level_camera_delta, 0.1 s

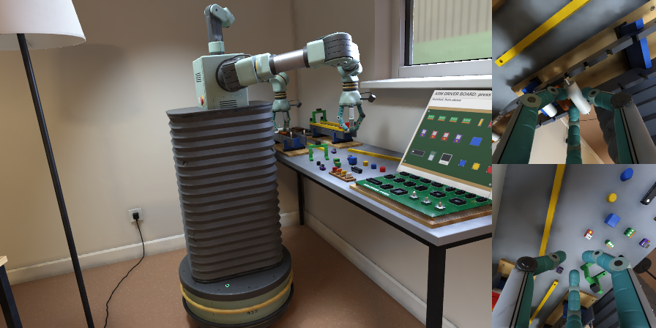R 412 233 1391, 1 100 0, -96 1 -27, 30, tips 0 -23 147, 20 12 147, -20 12 147. L 163 261 1722, 0 100 0, 27 0 -96, 24, tips 0 22 146, 16 -10 145, -16 -9 145. Base. Camera 1093, -2 24 97, 100 10 0

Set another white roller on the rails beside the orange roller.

R500500500500500500501i500500500m500500500 L500501499500500499485t500495498i500504500m499503500 B500500500
